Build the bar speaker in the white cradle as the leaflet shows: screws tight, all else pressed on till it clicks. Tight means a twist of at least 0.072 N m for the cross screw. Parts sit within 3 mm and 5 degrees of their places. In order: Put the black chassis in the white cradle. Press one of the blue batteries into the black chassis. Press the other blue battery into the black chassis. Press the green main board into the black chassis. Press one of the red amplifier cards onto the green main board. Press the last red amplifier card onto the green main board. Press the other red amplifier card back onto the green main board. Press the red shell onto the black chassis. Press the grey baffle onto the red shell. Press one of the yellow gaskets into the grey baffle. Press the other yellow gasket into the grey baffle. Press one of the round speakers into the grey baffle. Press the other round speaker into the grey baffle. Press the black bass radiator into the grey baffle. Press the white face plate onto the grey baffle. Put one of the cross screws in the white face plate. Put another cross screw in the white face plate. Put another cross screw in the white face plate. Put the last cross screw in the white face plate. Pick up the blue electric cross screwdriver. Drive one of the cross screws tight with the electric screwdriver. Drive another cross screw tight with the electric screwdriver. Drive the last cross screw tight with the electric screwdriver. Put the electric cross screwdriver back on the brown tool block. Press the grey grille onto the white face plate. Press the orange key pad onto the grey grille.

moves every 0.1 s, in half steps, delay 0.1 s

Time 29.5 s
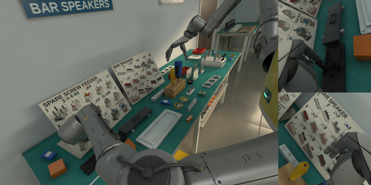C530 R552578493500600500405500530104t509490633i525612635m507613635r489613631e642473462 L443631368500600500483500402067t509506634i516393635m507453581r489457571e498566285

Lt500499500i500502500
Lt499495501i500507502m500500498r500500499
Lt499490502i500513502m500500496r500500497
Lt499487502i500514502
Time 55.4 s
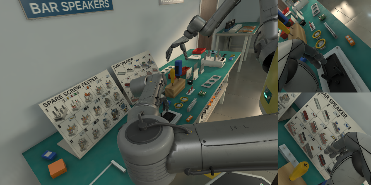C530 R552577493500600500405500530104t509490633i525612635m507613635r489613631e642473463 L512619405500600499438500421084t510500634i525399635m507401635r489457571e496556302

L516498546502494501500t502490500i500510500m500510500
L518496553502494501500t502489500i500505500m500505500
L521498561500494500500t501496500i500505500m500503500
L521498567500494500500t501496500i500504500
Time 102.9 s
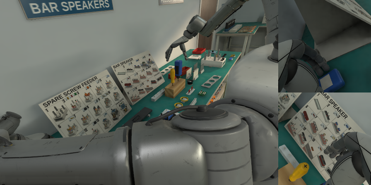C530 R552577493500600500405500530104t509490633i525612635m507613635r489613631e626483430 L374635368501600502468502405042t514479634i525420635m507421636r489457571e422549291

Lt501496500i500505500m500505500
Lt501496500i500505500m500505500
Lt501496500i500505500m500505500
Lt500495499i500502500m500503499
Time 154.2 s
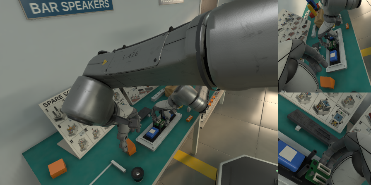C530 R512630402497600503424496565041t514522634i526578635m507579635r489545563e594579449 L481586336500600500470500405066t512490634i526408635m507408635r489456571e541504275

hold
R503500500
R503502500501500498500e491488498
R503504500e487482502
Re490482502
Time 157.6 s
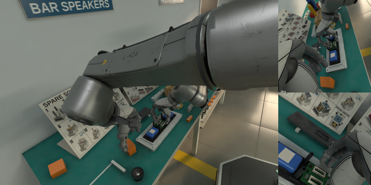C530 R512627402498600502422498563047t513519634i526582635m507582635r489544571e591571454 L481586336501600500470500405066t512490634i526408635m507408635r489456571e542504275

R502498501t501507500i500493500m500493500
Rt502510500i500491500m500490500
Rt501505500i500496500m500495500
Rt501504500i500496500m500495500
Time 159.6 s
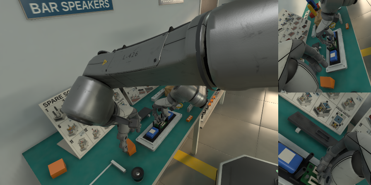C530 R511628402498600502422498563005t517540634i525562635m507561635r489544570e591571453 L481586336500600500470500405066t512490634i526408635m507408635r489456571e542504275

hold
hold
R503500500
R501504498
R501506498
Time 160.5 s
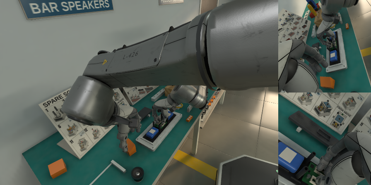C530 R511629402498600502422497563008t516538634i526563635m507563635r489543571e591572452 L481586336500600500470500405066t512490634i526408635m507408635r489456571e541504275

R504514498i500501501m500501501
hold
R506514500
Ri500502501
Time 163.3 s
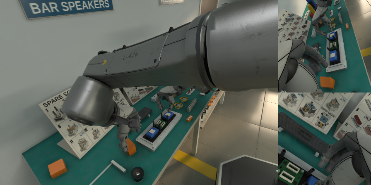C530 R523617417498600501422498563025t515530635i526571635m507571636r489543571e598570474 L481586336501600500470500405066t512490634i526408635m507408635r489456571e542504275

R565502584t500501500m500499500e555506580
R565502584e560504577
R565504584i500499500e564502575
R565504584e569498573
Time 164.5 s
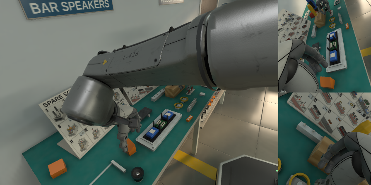C530 R563619471498600502422497563021t515532635i526569635m507569635r489543571e648564519 L481586336501600500470500405066t512490634i526408635m507408635r489456571e541504275

R552504565e576472529
R537518546e555488516
R525532530e536504505
R514532515e517512499
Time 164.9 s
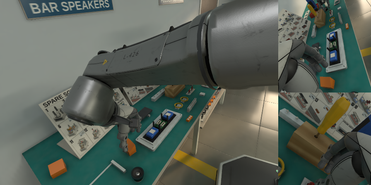C530 R572622483498600502422497563021t516532635i526569635m507569635r489543571e661561523 L481586336500600500470500405066t512490634i526408635m507408635r489456571e541504275

R505526504e504514495
R503516500e498510496
Re498504499
hold
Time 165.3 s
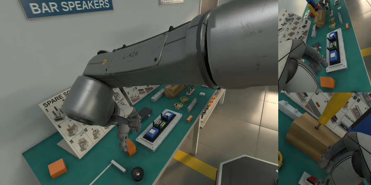C530 R573627484498600502422497563020t516532635i526569635m507569635r489543571e662563523 L481586336500600500470500405066t512490634i526408635m507408635r489456571e541504275

hold
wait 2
R500498500
hold
R500500500
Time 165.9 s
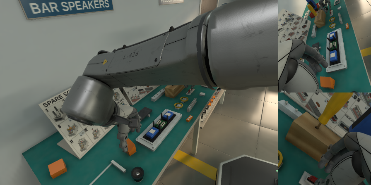C530 R573626484498600502422497563020t516532635i526569635m507569635r489543571e662563523 L481586336500600500470500405066t512490634i526408635m507408635r489456571e541504275

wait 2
R503498500
R503500500
R504506498
R506512500
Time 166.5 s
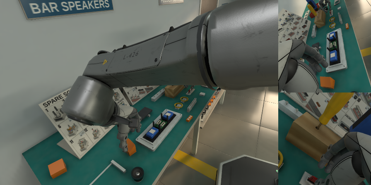C530 R573628484498600502422497563020t516532635i526569635m507569635r489543571e662563523 L481586336500600500470500405066t512490634i526408635m507408635r489456571e541504275

R506516500
R506518500
R503520500
R503518500
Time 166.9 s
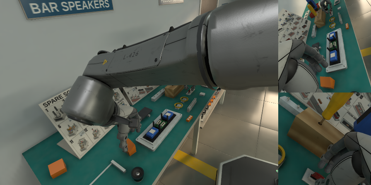C530 R573631484498600502422497563020t516532635i526569635m507569635r489543571e663566522 L481586336500600500470500405066t512490634i526408635m507408635r489456571e541504275

R503514500
R503508500
hold
hold
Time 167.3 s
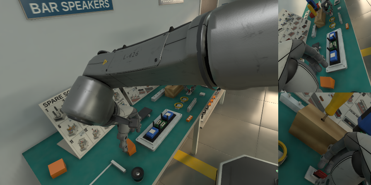C530 R573634484498600502422497563020t516532635i526569635m507569635r489543571e663567521 L481586336500600500470500405066t512490634i526408635m507408635r489456571e541504275

hold
R500500500t500502500i500498500m500498500
R499502502t501503500
Rt501506500i500495500m500495500
Rt501506500i500495500m500495500
Rt501506500i500495500m500495500
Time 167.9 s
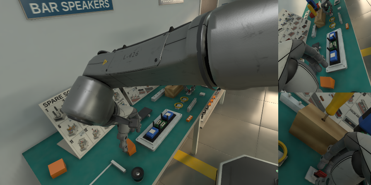C530 R573634484498600502422497563012t516537635i526565636m507565636r489543571e663567521 L481586336500600500470500405066t512490634i526408635m507408635r489456571e541504275

Rt501506500i500494500m500494500
Rt501505500i500494500m500494500
Rt500501500i500494500m500494500
Rt501510496i499496498m500497497r500500499
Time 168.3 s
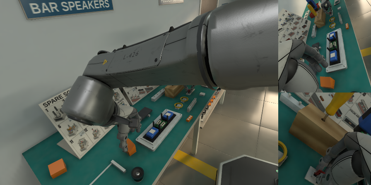C530 R573634484498600502422497563003t517541636i526559636m507560636r489543571e663567521 L481586336500600500470500405066t512490634i526408635m507408635r489456571e541504275

Rt502519492i498494496m499494495r500500497
Rt503526489i497491495m499491494
Rt502523491r500500497
Rt502521491r500500497
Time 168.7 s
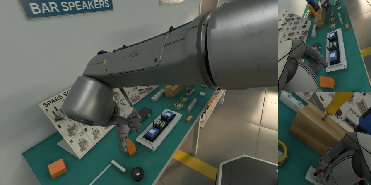C530 R573634484498600502422497563000t517544634i526559635m507560635r489543569e663567521 L481586336500600500470500405066t512490634i526408635m507408635r489456571e541504275

Rt502521491r500500497
Rt502521491r500500497
Rt502521491r500501497
Rt501521491r500501497
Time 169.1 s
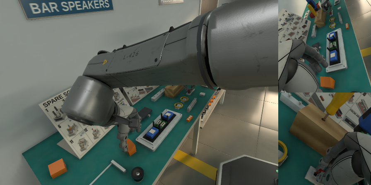C530 R573634484498600502422497563000t517544634i526559635m507560635r489543565e663567521 L481586336500600500470500405066t512490634i526408635m507408635r489456571e541504275

Rt501521491r500501497
Rt501521491
Rt501521491m499489495r500501498
Rt501521491
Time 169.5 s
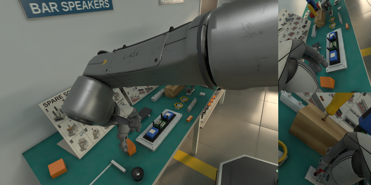C530 R573634484498600502422497563000t517544634i525559635m506560635r489545561e663567521 L481586336500600500470500405066t512490634i526408635m507408635r489456571e541504275

R502494501t501521491r500502499
R502490501t501521491
R503488500t501521491
R503486500t501521492
R503488500t500517493i498490496m500492496e495490503
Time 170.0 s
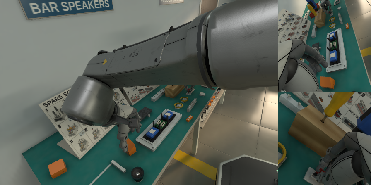C530 R573632484498600502422497563000t517544634i526560635m506559635r489547560e663566522 L481586336500600500470500405066t512490634i526408635m507408635r489456571e541504275

R502490501t499514495i498492497m500494497e495490503
R502494501t499514495e497496500
Rt499514495e498498499
R503498500t499515494i499492497
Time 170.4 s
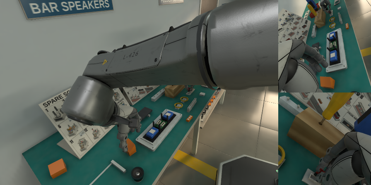C530 R573631484498600502422497563000t517543634i525560635m506559635r489547560e662565522 L481586336500600500470500405066t512490634i526408635m507408635r489456571e541504275

Rt499515494
R503498500t499515494
R503488500t499514495
R503476500t499514495
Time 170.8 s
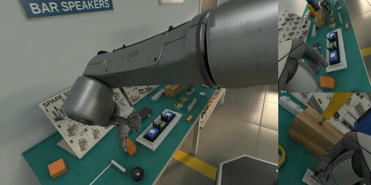C530 R573630484498600502422497563000t517543634i526559635m506559635r489547560e662564522 L481586336500600500470500405066t512490634i526408635m507408635r489456571e541504275

R503464500t499514495
R501456498t499515495i498493498
R492448488t499515495
R481448473499500502500t498515495e460484500
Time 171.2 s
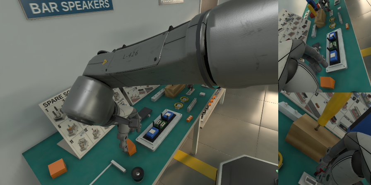C530 R573622483498600503422497563000t517544634i526560636m506559635r489547560e661561523 L481586336500600500470500405066t512490634i526408635m507408635r489456571e541504275

R464464453t498514495i498492497e437500490
R451484438502498501500t498514495e419520474
R444494430502496501500t498514495e413528463
R444496427499496502500t498514494e415526460
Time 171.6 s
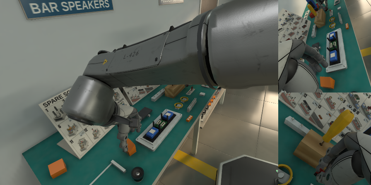C530 R564616472497600502422496562000t517544634i526559636m506559635r489547560e646563518 L481586336500600500470500405066t512490634i526408635m507408635r489456571e541504275

R444496427t498514494i498493497e416524456
R444496427500498503500t498517493i498492496m500493496e419520453
R444496430499498504500t499519492i498491496m500492495e423516451
R444498430499496504500t498516494i498492497m500493497e429514448
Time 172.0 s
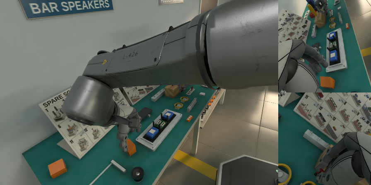C530 R551616456496600502421495561000t517544634i526559635m507559635r489547560e628568508 L481586336500600500470500405066t512490634i526408635m507408635r489456571e541504275

R446496428t498518493i498491497m499492496e430512444
R446494428t499520491i497490496m499491495e432508441
R446496428499498502500t498520492e435506440
R446494428497496503500t498520492m499491496e439502439
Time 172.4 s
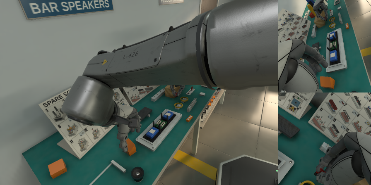C530 R539615441495600501420495559000t518544634i526560635m507559634r489547560e613570495 L481586336500600500470500405066t512490634i526408635m507408635r489456571e541504275

R446496428499496504500t498520492i498489496e443500437
R446494428t498520492e445498433
R446496428499498504500t498520492e447498430
R443494429t498520492e450494430
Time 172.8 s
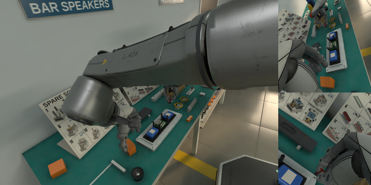C530 R526615424493600501419494558000t518544634i526559635m506559635r489547560e601569481 L481586336500600500470500405066t512490634i526408635m507408635r489456571e542504275

R444496430499496504500t498520491i497490496e454492428
R446496431t498520491e460490428
R452504439t498520492e467494431
R461512450497498503500t498520492e476500442
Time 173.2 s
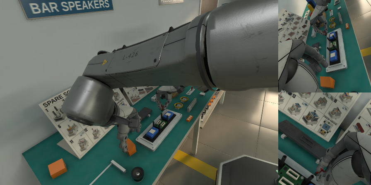C530 R513615407492600500418493556000t518544634i526560635m506559635r489547560e592567465 L481586335500600500470500405066t512490634i526408635m507408635r489456571e542504275

R477526472t497520492e490508462
R492536491t497520492
R502536501t497520492
R503526503t496517493i498491496m500493496
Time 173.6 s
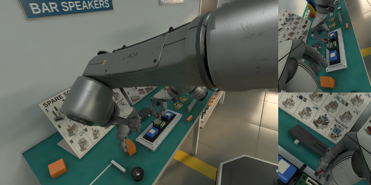C530 R509621403492600499417493556000t518544634i526559635m506559635r489547560e591570459 L481586336500600500470500405066t512490634i526408635m507408635r489456571e542504275

Rt496513495i499493497m500494497
R503502500t496513495
Rt496513495
Rt496514495
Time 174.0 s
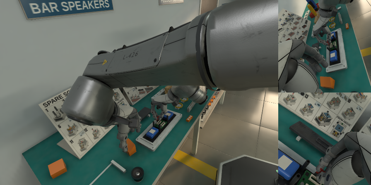C530 R509624403491600499417493556000t517544634i526559635m507559635r489547560e592571459 L481586335500600500470500405066t512490634i526408635m507408635r489456571e542504275

Rt495514495
Rt495514495
Rt495514494i498494498
R503496503t495514494
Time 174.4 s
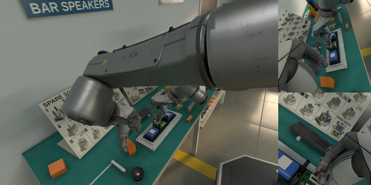C530 R509624403491600499417493556000t517544634i526559635m507559635r489547560e592571459 L481586336500600500470500405066t512490634i526408635m507408635r489456571e542504275

Rt495514495
Rt495514495i499493497
Rt495514495
Rt495514495
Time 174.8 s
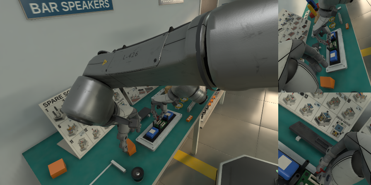C530 R509624404491600499417493556000t517544634i526559635m507559635r489547560e592571459 L481586336500600500470500405066t512490634i526408635m507408635r489456571e542504275

R503498500502498501500t495514494i498494498
R503500500t495514494
R503500500500496500500t495514494
R504502501500492500500t495514495
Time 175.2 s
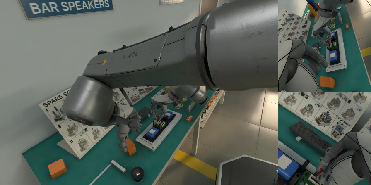C530 R509624404491600500417492555000t517544633i526560635m507559635r489547560e592571460 L481586336500600500470500405066t512490634i526408635m507408635r489456571e542504275

R504502501500492500500t495514495
R503502500500492500500t495514495
R503502500501492498500t494514495
R504502501501492498500t494514495
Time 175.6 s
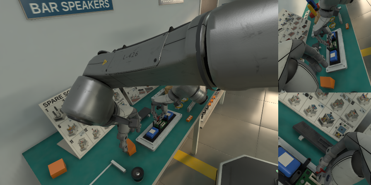C530 R509625403491600499413493549000t517544634i526560635m507559635r489547560e593571461 L481586336500600500470500405066t512490634i526408635m507408635r489456571e542504275

R503500503500492500500t494514495
R502500501500492500500t494514495
R503502500500492500500t494514495
R504502501500492500500t494514495
